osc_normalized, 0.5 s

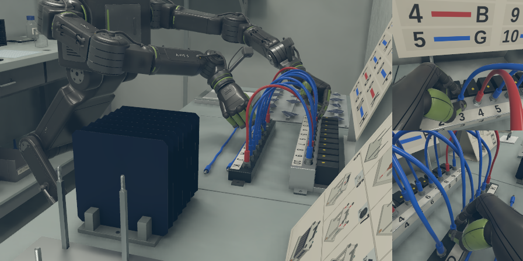R 633 -72 56, 52 30 -80, 53 -85 3, 0, tips 16 39 124, 17 58 126, 6 45 63, -10 43 55, -22 42 50. L 738 48 82, 25 -60 -76, -93 -37 -1, 0, tips 16 -38 123, 17 -57 126, 6 -45 63, -10 -43 56, -22 -42 51. Base. Camera 1102 -1060 391, -53 79 -31, 83 56 2

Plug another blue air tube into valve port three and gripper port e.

[0.006, -0.001, 0.048, 0.000, 0.000, 0.000, 1.00, 0.000, 0.000, 0.000, 0.000, 0.000, 0.000, 0.000, 0.000, 0.000, 0.000, 0.000, 0.000, 0.000, 0.000, 0.000, 0.009, -0.003, 0.047, 0.000, 0.000, 0.000, 1.00, 0.000, 0.000, 0.000, 0.000, 0.000, 0.000, 0.000, 0.000, 0.000, 0.000, 0.000, 0.000, 0.000, 0.000, 0.000, 0.000, 0.000, 0.000]
